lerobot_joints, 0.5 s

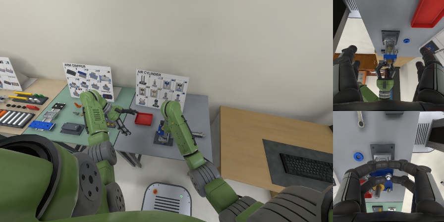R joints -34 -2 41 73 122 146 -26, 435 41 152, 0 1 -100, -100 -1 0, 0, tips 18 -6 130, 18 4 130, -18 11 131, -18 -12 130. L joints 34 -10 72 37 143 165 -96, 449 281 202, 0 -65 -76, 100 0 0, 126, tips 18 74 147, 18 -74 147, -18 -74 147, -18 74 147. Torso joints 830. Base. Camera 104 13 847, 58 8 -81, 14 -99 0
{"right_j1.pos": -33.7, "right_j2.pos": -1.8, "right_j3.pos": 40.9, "right_j4.pos": 73.3, "right_j5.pos": 121.5, "right_j6.pos": 146.4, "right_j7.pos": -25.5, "right_grip.pos": 0, "right_thumb_x.pos": 18.4, "right_thumb_y.pos": -6.2, "right_thumb_z.pos": 129.7, "right_index_x.pos": 18.4, "right_index_y.pos": 4.4, "right_index_z.pos": 129.7, "right_middle_x.pos": -18.4, "right_middle_y.pos": 11.3, "right_middle_z.pos": 130.7, "right_ring_x.pos": -18.4, "right_ring_y.pos": -12.0, "right_ring_z.pos": 130.5, "left_j1.pos": 33.5, "left_j2.pos": -10.4, "left_j3.pos": 72.1, "left_j4.pos": 37.3, "left_j5.pos": 142.6, "left_j6.pos": 164.5, "left_j7.pos": -96.0, "left_grip.pos": 100, "left_thumb_x.pos": 18.4, "left_thumb_y.pos": 74.0, "left_thumb_z.pos": 146.6, "left_index_x.pos": 18.4, "left_index_y.pos": -74.1, "left_index_z.pos": 146.5, "left_middle_x.pos": -18.4, "left_middle_y.pos": -74.1, "left_middle_z.pos": 146.5, "left_ring_x.pos": -18.4, "left_ring_y.pos": 74.1, "left_ring_z.pos": 146.5, "t1.pos": 830.2, "forward.pos": 0.0, "left.pos": 0.0, "turn_left.pos": 0.0}

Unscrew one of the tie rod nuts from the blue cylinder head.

{"right_j1.pos": -33.7, "right_j2.pos": -1.8, "right_j3.pos": 40.7, "right_j4.pos": 73.5, "right_j5.pos": 121.5, "right_j6.pos": 146.2, "right_j7.pos": -25.0, "right_grip.pos": 11, "right_thumb_x.pos": 18.4, "right_thumb_y.pos": -15.6, "right_thumb_z.pos": 130.6, "right_index_x.pos": 18.4, "right_index_y.pos": 15.3, "right_index_z.pos": 130.5, "right_middle_x.pos": -18.4, "right_middle_y.pos": 16.1, "right_middle_z.pos": 130.5, "right_ring_x.pos": -18.4, "right_ring_y.pos": -15.9, "right_ring_z.pos": 130.5, "left_j1.pos": 33.5, "left_j2.pos": -10.4, "left_j3.pos": 72.1, "left_j4.pos": 37.3, "left_j5.pos": 142.6, "left_j6.pos": 164.6, "left_j7.pos": -96.0, "left_grip.pos": 100, "left_thumb_x.pos": 18.4, "left_thumb_y.pos": 74.0, "left_thumb_z.pos": 146.6, "left_index_x.pos": 18.4, "left_index_y.pos": -74.1, "left_index_z.pos": 146.5, "left_middle_x.pos": -18.4, "left_middle_y.pos": -74.1, "left_middle_z.pos": 146.5, "left_ring_x.pos": -18.4, "left_ring_y.pos": 74.1, "left_ring_z.pos": 146.5, "t1.pos": 830.1, "forward.pos": 0.0, "left.pos": 0.0, "turn_left.pos": 0.0}
